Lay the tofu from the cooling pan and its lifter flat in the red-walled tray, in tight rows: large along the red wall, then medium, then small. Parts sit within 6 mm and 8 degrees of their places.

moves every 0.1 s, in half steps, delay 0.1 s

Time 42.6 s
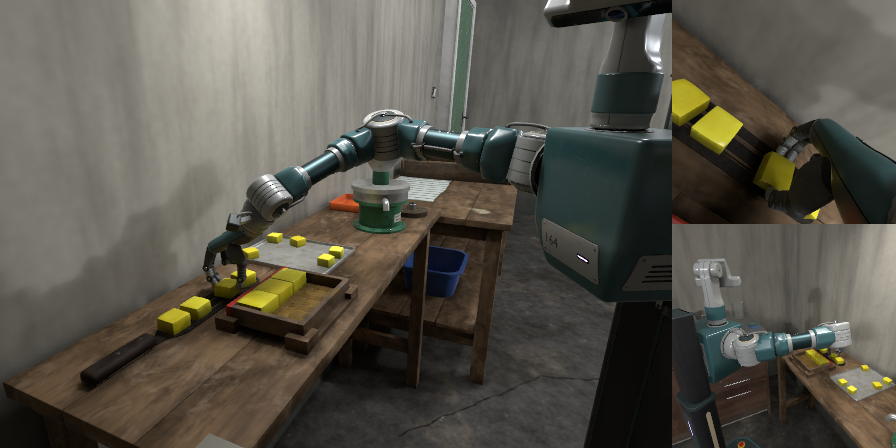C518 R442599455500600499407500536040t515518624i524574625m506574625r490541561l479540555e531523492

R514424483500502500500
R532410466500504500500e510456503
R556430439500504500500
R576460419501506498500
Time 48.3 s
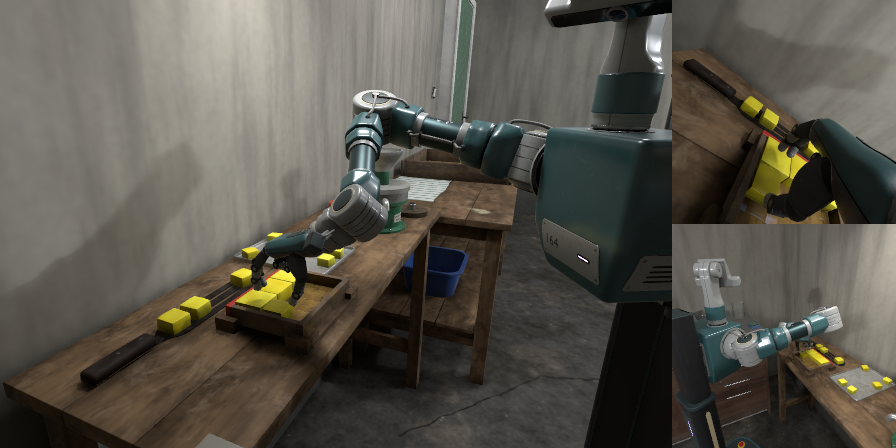C518 R474585420478597512413475542055t515512625i524582625m506582626r490541564l478540558e523512478

R436490520496498492500r500499501
R410498529494498488500l501499501
R398500532492496484500
R393500536490496483500
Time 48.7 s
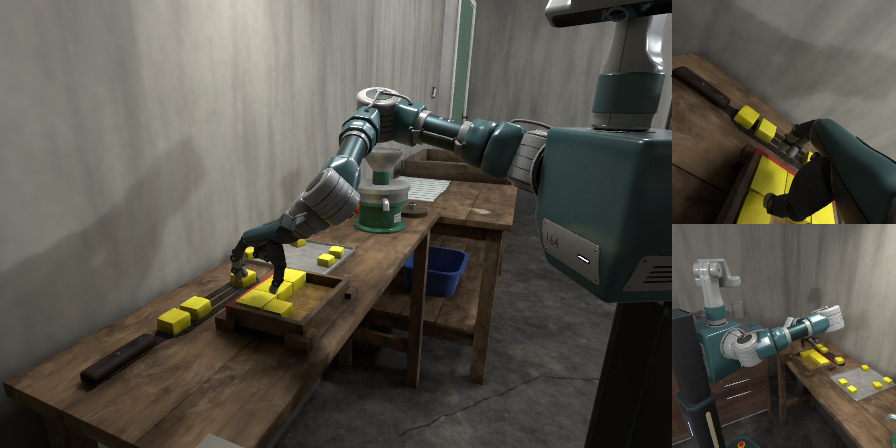C518 R462583424483598510411481542055t515512624i524582625m506582626r490540566l478540559e524511480

R393502536490496483500
R401514532491496486500
R414526527494496488500
R442538519496498492500
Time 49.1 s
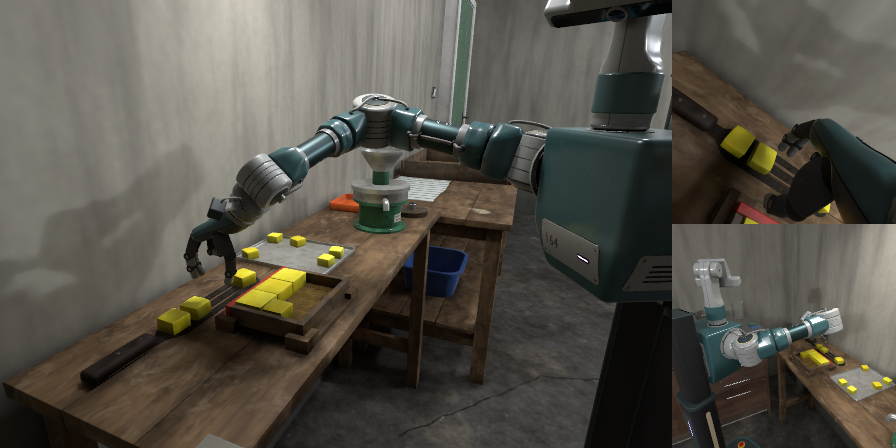C518 R440584431496600502409495541055t515512624i524582625m506582626r490540566l479539559e522515478

R470538508498498496500
R492524501
R501508498499500502500
hold
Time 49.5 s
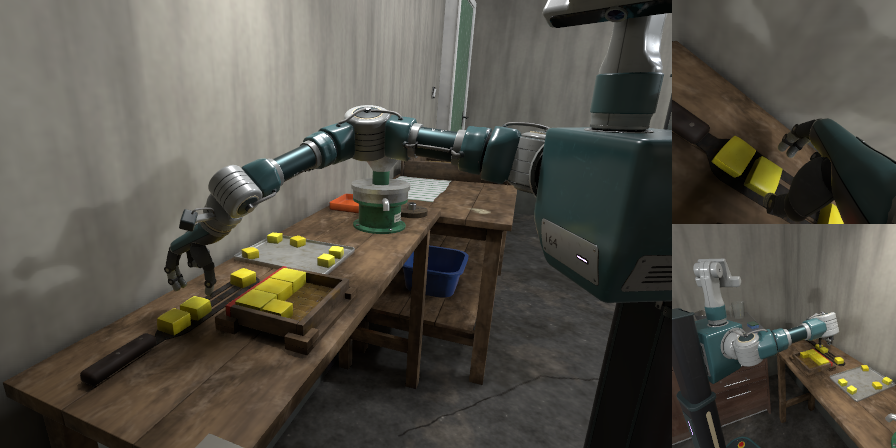C518 R431591434501600500408500539055t515512624i524582625m506582626r490540566l479539559e519520474

hold
R501518496e494506491
R499534494502500501500
R501536496
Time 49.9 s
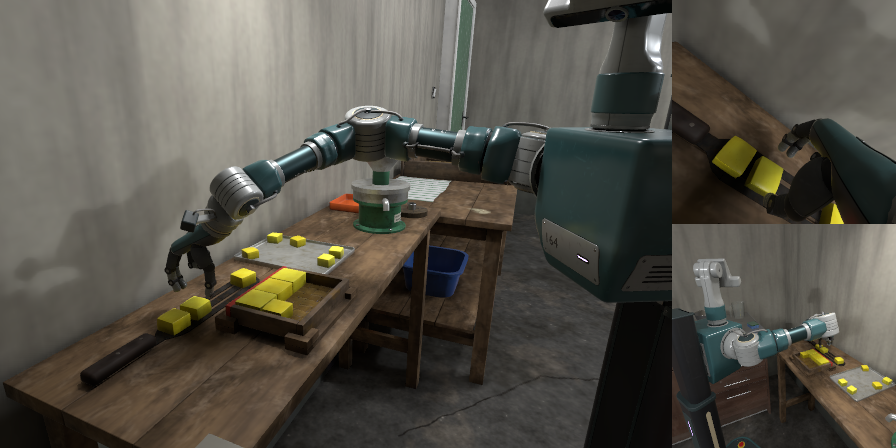C518 R431592433500600499408500540055t515512624i524582625m506582626r490540566l479539559e519520473

R501528498
hold
R504504498
hold
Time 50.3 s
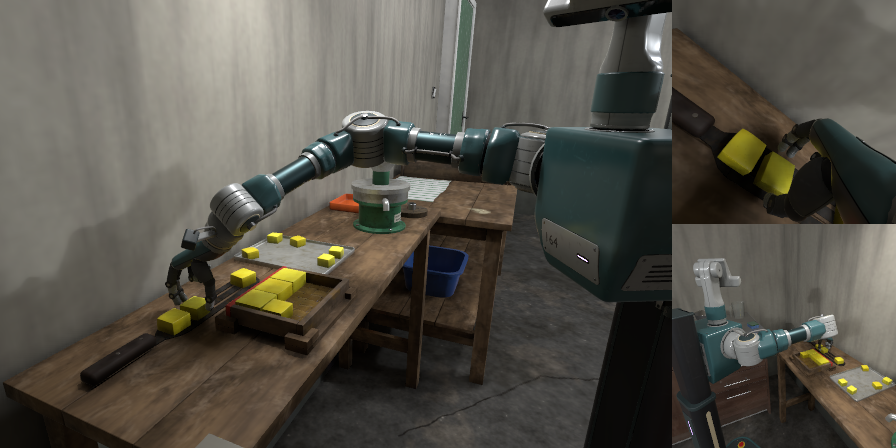C518 R431599433500600500408500540055t515512624i524582625m506582626r490540566l479539559e518523472

Rt500505500i500495500m500495500
hold
Rt500505500i500495500m500495500
Rt500504500i500495500m500495500
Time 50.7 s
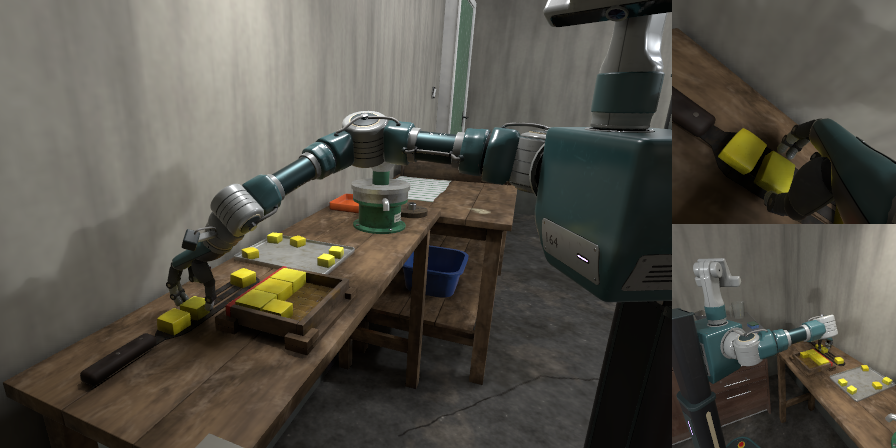C518 R431599433500600500408500540048t515515625i524578625m506578626r490540566l479539559e518523472

Rt500504500i500495500m500495500
Rt500504500i500495500m500495500
Rt500501500i499500500m500499500
Rt500505499i500499500m500498499r500500499l500500499
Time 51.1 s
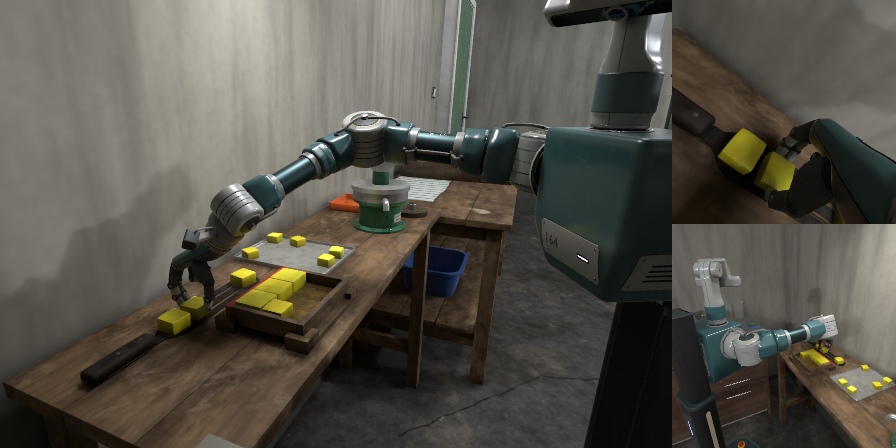C518 R431599433500600500408500540041t515517625i524573625m506573626r490540566l479539559e518523472

Rr500500497l500500498
Rt500506499i500497500m500497499l500500497
Rr500500497
Rr500501498l500501498
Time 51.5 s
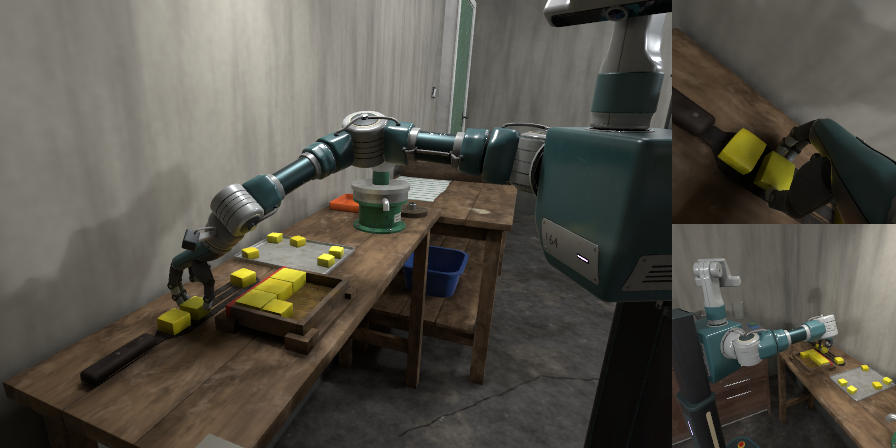C518 R431599433500600500408500540040t515518624i524573626m506574625r490540563l479539557e518523472

hold
R501486498
R501464498
R514436498
R535414496
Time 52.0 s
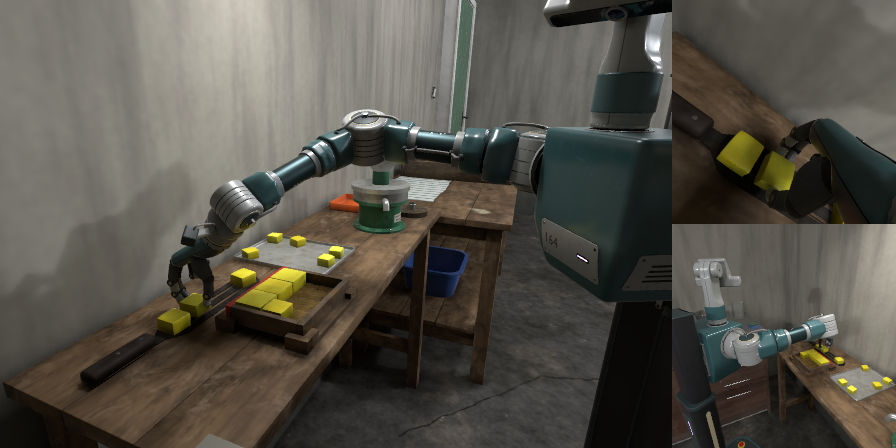C518 R431596433500600500408500540040t515518624i524573626m506574625r490541561l478540556e518522473

R565418495500502500500
R595446492
R616476490500502497500
R626492490500504497500e541480549
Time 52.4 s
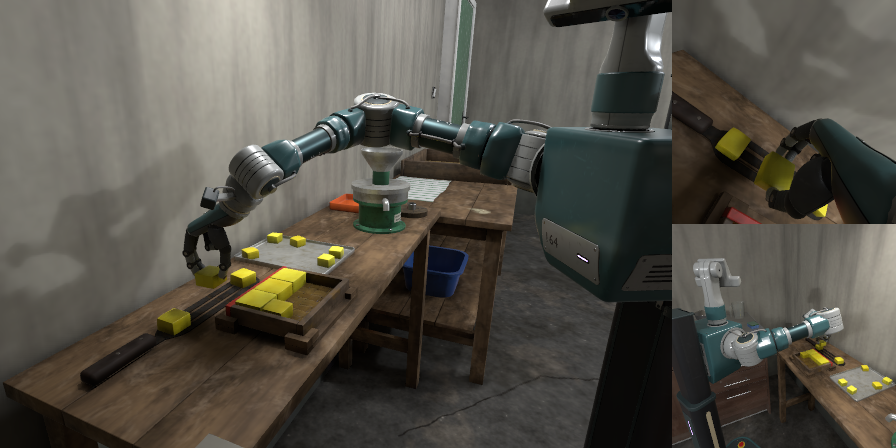C518 R443581432499600500408499540040t515518624i524573626m506574625r490541561l478540556e524513481

R627502488e537486541
R624508489501504498500e531494535
R603516491e523502526
R573524494e513508517
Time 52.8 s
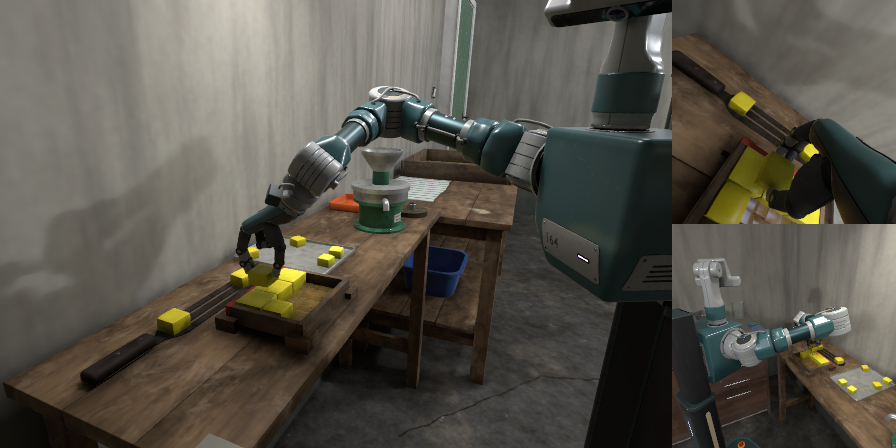C518 R469580431499600500410499543040t515518624i524573626m506574625r490541561l478540556e532510490

R542524496500500497500
R518514496
hold
hold
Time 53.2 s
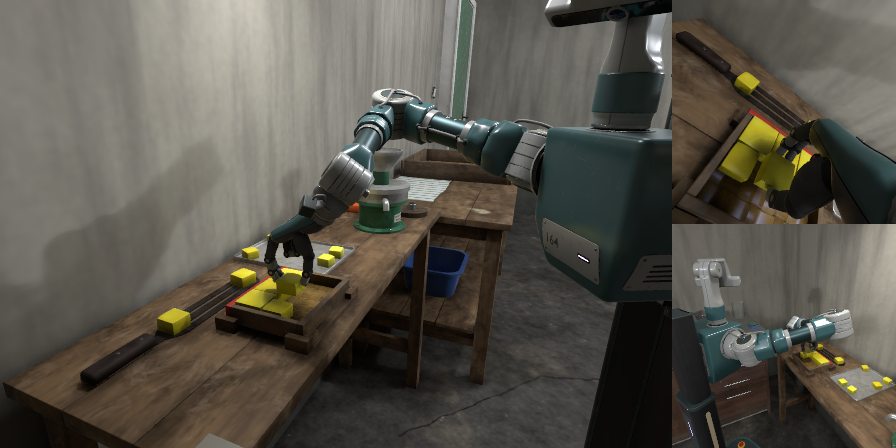C518 R479584430500600500410500543040t515518624i524573626m506574625r490541561l478540556e534511493

hold
R503500500
R503504500500502503500
R504514498
R504522495502500504500
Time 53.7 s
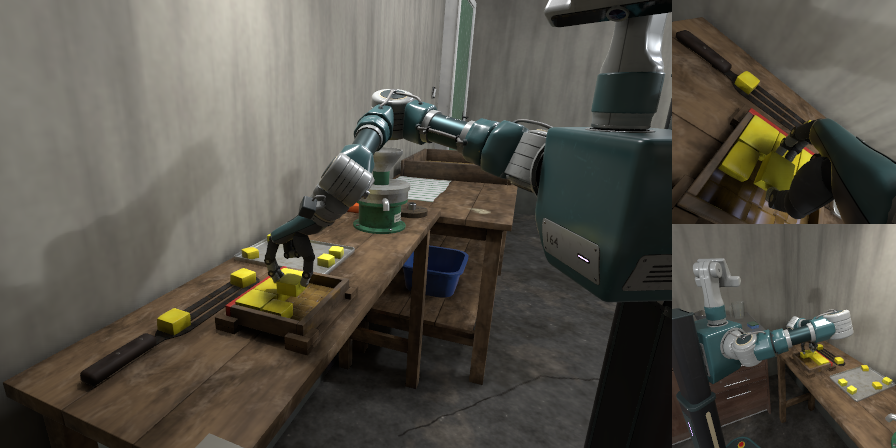C518 R479585430500600500410500543040t515518624i524573626m506574625r490541561l478540556e534511493

R506522495506500512500
R512518494511500523500
R515516493515500528500
R513516492513500527500
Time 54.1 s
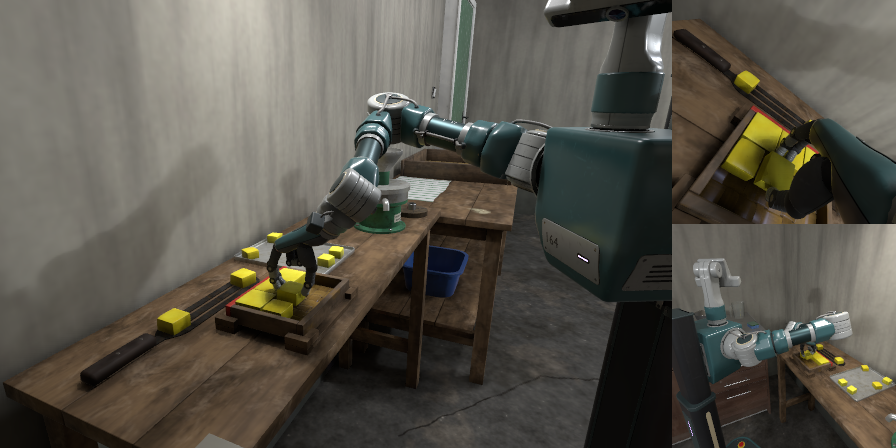C518 R480589430491600504410490544040t515518624i524573626m506574625r490541561l478540556e531514491

R506512492507500517500
R497508493
R496504495
R498502496t501504500m500498500r500500499
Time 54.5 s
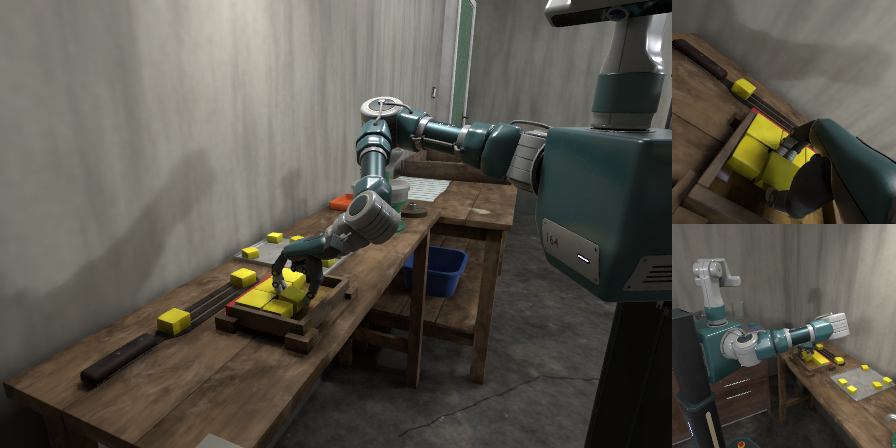C518 R480592429478597510413476542040t515518624i524573626m506574625r490541561l478540556e528516488

R500502497t500502500i500501500m500499500
Rt500501500i500502500m500501500r500500501
Rt500500499i500503500m500503500r500500501
Rt500499500i500504500m500504500
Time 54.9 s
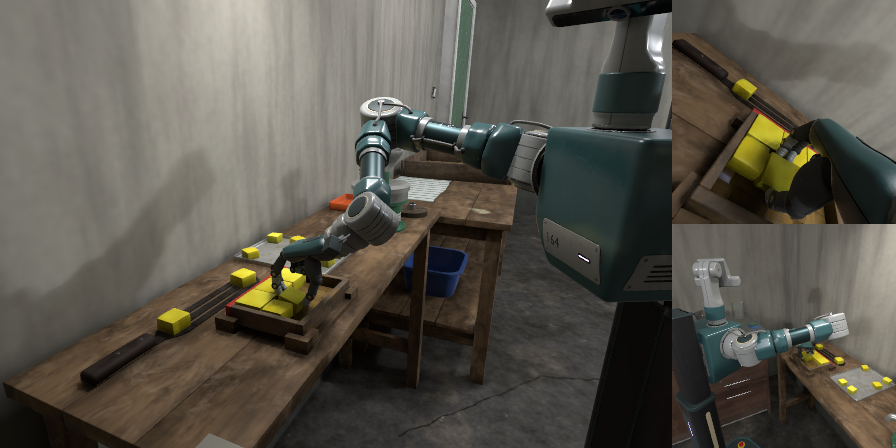C518 R480592428478597510413476543041t515517625i523572625m506573625r490541561l478540555e528516487

Rt500498500i501505501m500504501
Rt500497500i501506500m500505500
Rt500498500i501507501m500506501
Rt501500500i501508501m500506501
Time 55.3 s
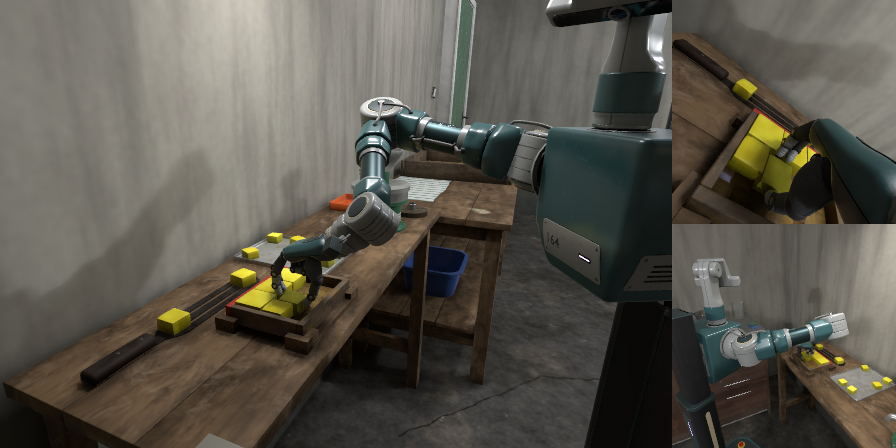C518 R480592428478597510413476542044t515514624i523573625m506575625r490541562l478540555e528516487

Rt500501500i501508501m500506501
Ri501509500
Ri501509500m501506501
Ri501510500
Ri501510501
Ri501510501
Ri501511501m500506502
R496500505
R494498508i501512500
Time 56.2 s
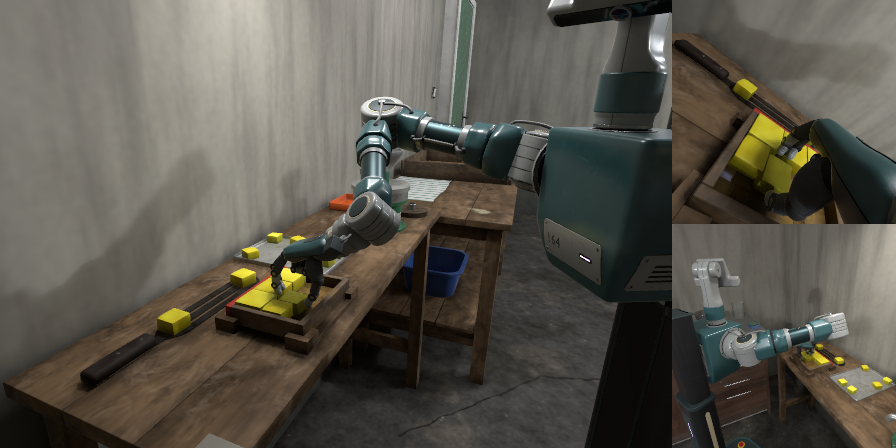C518 R481592428478597510413476542048t515514624i523576626m506578625r490541562l478540555e528516487

R487498511i502512500
R487500508i500499500m500502501
R493500503i499493500m500499500
R497500500i499492500m500498500
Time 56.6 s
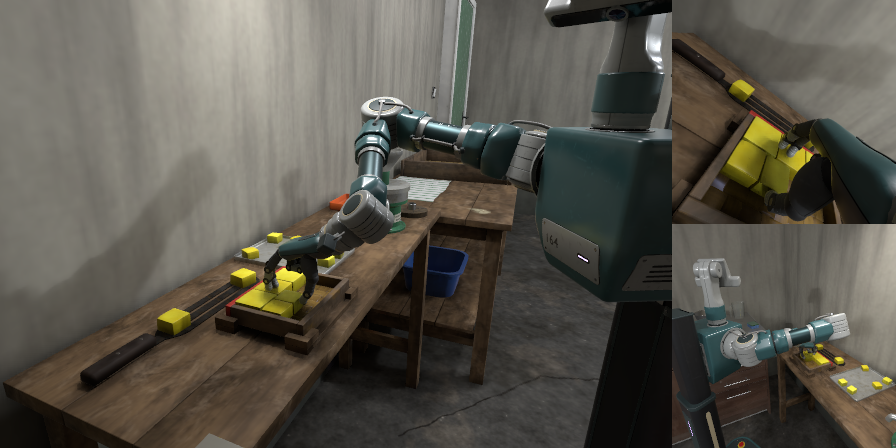C518 R478592430478597510413476543054t515514624i525585626m506582626r490541562l478540555e528516488

hold
Rm500498500
R501500498t501502500
Rm500498499
Rt501499500i500505500m500501499r500500501l500500501
R504498498i500504500m500502499r500500502l500500502
R505494496
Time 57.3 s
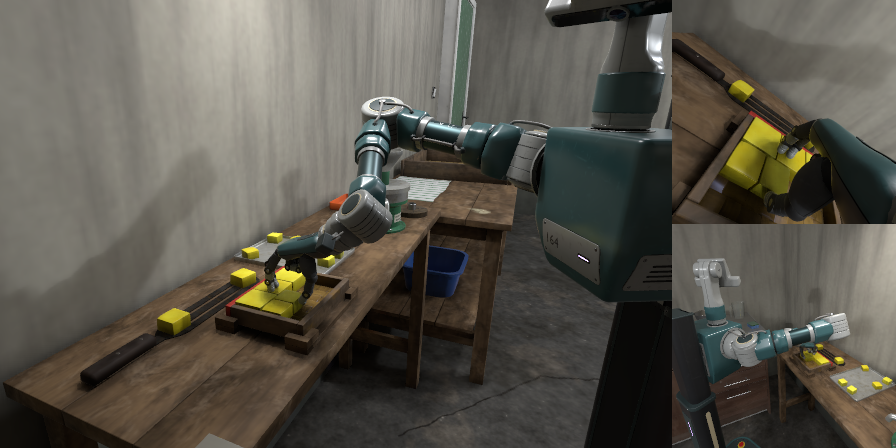C518 R478592430478597510413476542052t515513624i524579626m506580625r490541562l478540556e529516488

R506476495t500499500r500500502l500500502
R505458496r500500502
R501454498e513472507
R498462503i500499500m500499500
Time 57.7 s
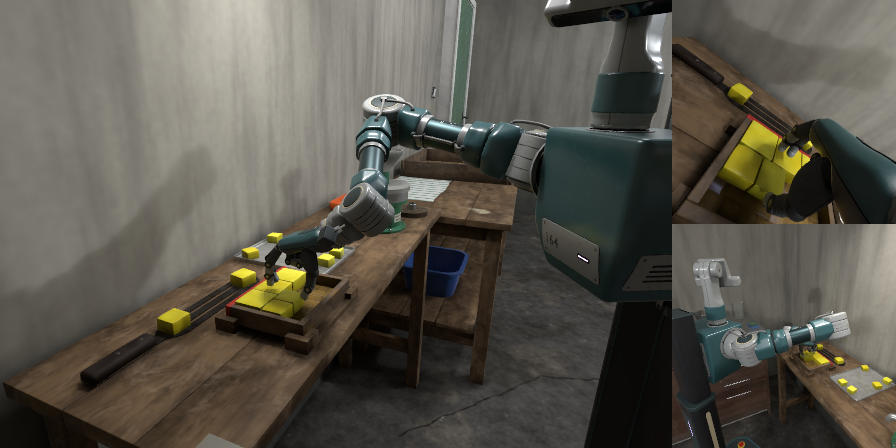C518 R478587430478597509413476542055t515512624i524582626m506582625r490541565l478540558e530514489

R476478530498504496500r500500501l501499501
R451490561496508492500
R435498584494510488500
R429498592493512485500
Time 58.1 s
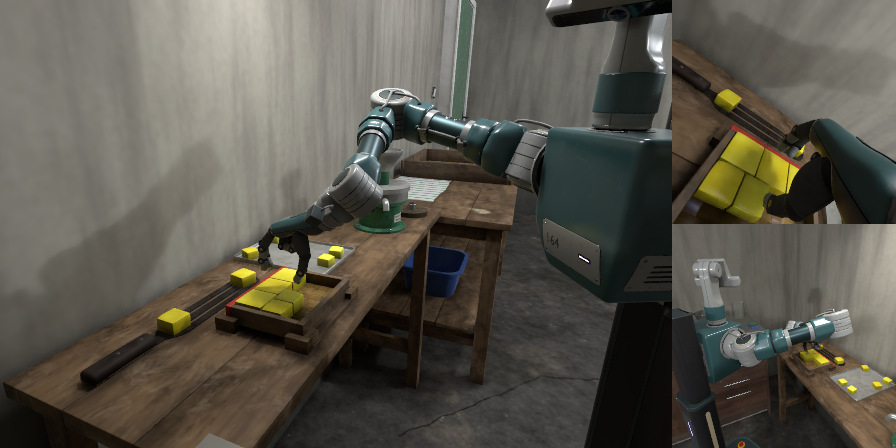C518 R473582436482598509413480545055t515512624i524582626m506582625r490540566l479539559e534511493

R425498594492514484500
R426502592491516486500
R431514588492514487500
R440526580494512488500e487510491
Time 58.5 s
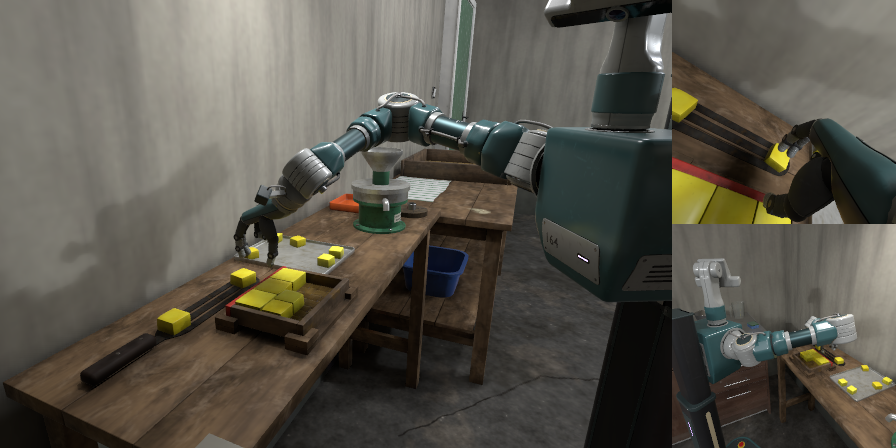C518 R457583456494600504417493555055t515512624i524582626m506582625r490540566l479539559e538513498

R459536554496508492500e485514489
R477538528497506498500
R494526508
hold
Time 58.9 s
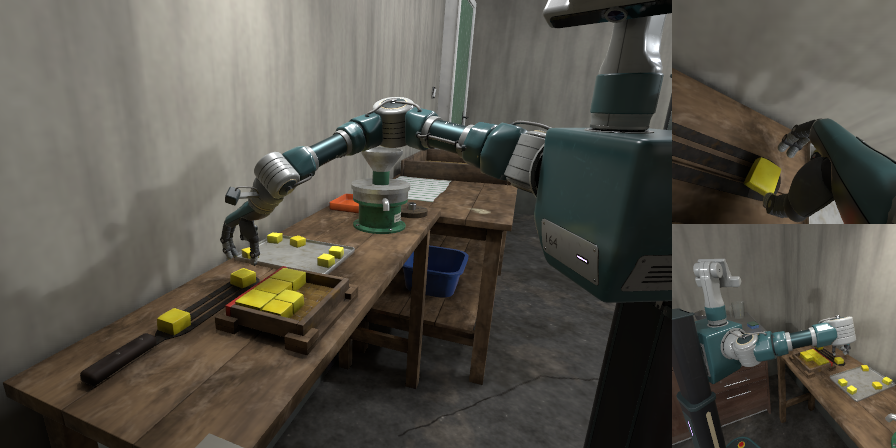C518 R448590468501600499420501560055t515512624i524582626m506582625r490540566l479539559e536516496

hold
R502518497
R501536498502498501500
R501540498
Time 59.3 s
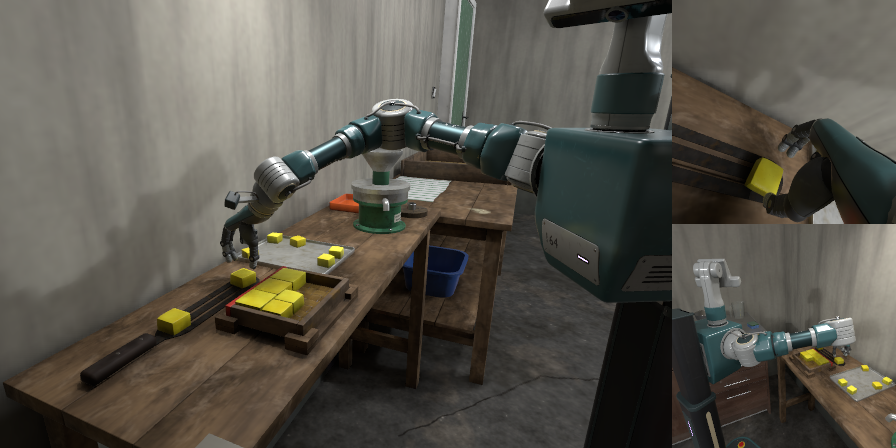C518 R448592468500600499420500560055t515512624i524582626m506582625r490540566l479539559e535517496

R501528498
R502514497
hold
hold
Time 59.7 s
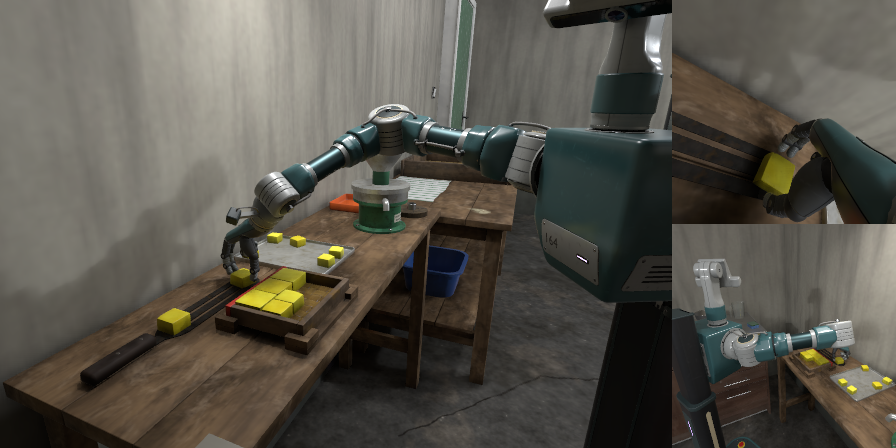C518 R447599468500600500420500560055t515512624i524582626m506582625r490540566l479539559e534520495

Rt500503500i500497500m500497500
Rt500505500i500495500m500495500
Ri500495500m500495500
Rt500504500i500495500m500495500
Rt500504500i500494500m500495500
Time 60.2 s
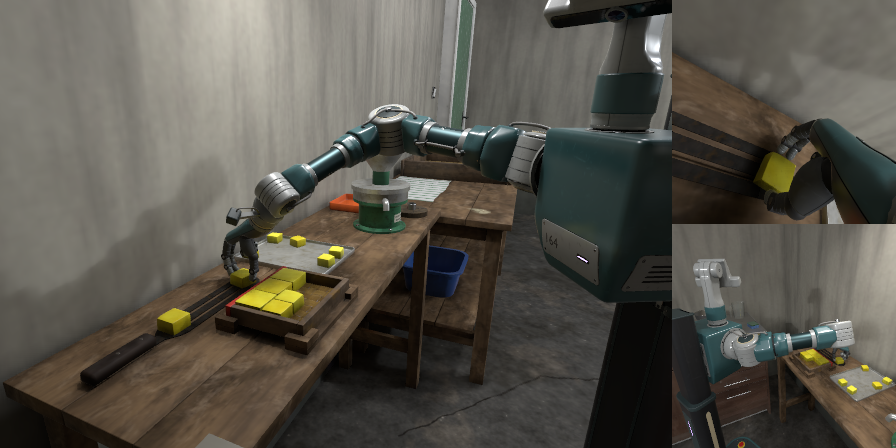C518 R447599468500600500420500560047t515515624i524577626m506577625r490540566l479539559e534520495

Rt499504500i500494500m500495500
Rt499499500i500497500m500495500
Rt500503499i500498499m500499499
Rt501506499r500500497l500500498
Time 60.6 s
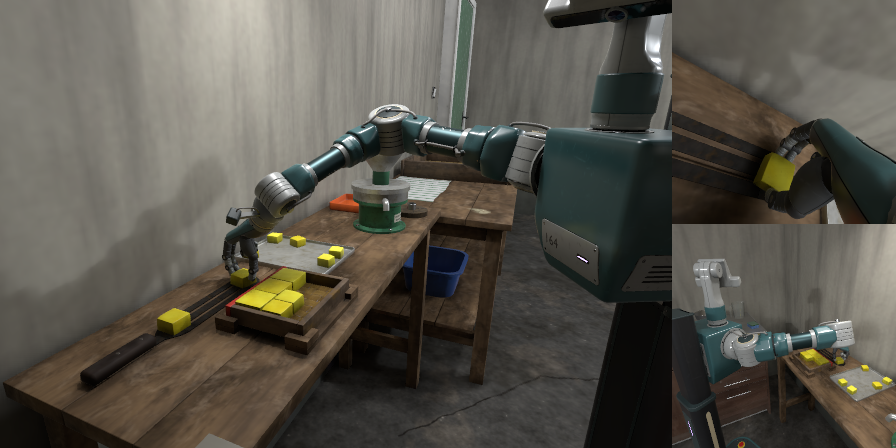C518 R447599468500600500420500560041t515517625i524572626m506573625r490540566l479539559e534520495

Rt501507499i500497499m500499499
Rm500498500l500500497
Rr499500497
hold
